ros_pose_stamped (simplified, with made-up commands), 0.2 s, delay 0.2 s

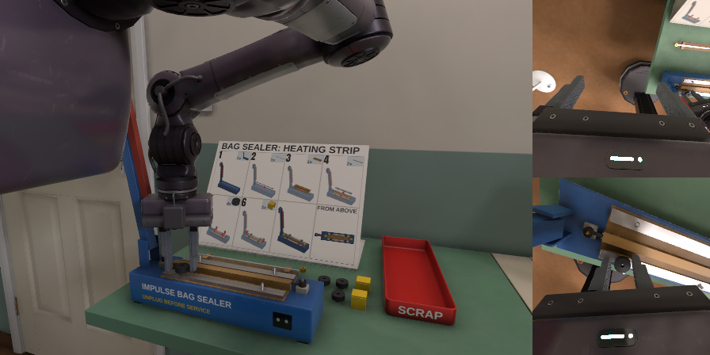R 336 -22 86, -1 0 -100, 40 -92 0, 32. L 494 290 346, 0 0 -100, 0 -100 0, 110. Base. Camera -130 -349 341, 92 33 -18, 34 -94 0
right_pose: {position: {x: 0.3357, y: -0.0225, z: 0.0863}, orientation: {x: -0.979, y: -0.205, z: 0.003, w: 0.001}}
right_gripper: {position: 0.0316}
left_pose: {position: {x: 0.4943, y: 0.2896, z: 0.3464}, orientation: {x: 1.000, y: 0.000, z: -0.001, w: 0.001}}
left_gripper: {position: 0.1100}
base: {forward: 0.0000, left: 0.0000, turn_left: 0.000}

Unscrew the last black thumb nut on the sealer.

right_pose: {position: {x: 0.3343, y: -0.0227, z: 0.0866}, orientation: {x: -0.979, y: -0.205, z: 0.004, w: 0.000}}
right_gripper: {position: 0.0276}
left_pose: {position: {x: 0.4944, y: 0.2894, z: 0.3463}, orientation: {x: 1.000, y: 0.000, z: -0.001, w: 0.000}}
base: {forward: 0.0002, left: -0.0001, turn_left: 0.000}
